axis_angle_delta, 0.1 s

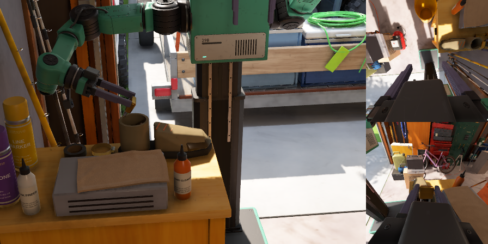R 390 -325 1095, 20 91 -36, 98 -21 0, 40. L 391 8 1303, 0 0 -100, 0 -100 0, 80. Camera 1693 -286 1695, -88 7 -46, 9 100 -2

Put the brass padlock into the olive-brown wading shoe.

right position: -0.1 0.0 -0.2; rotation: 0.81 -0.39 -0.43 0.1; gripper: 0.0
left position: -0.1 0.0 0.0; rotation: -0.52 -0.73 -0.44 0.1
